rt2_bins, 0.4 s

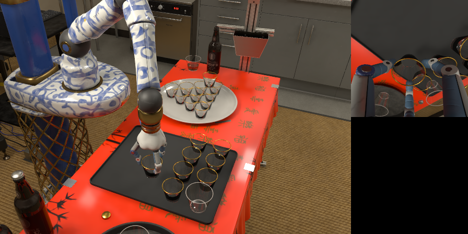R 460 -199 110, -1 1 -100, 97 25 -1, 59, tips 0 -40 146, 31 18 146, -33 19 146. Base. Camera 822 -900 865, -30 75 -58, 93 38 1

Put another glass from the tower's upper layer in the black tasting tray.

0 130 108 90 127 127 127 174 128 128 128 128 128 128 128 128 128 128 128 128
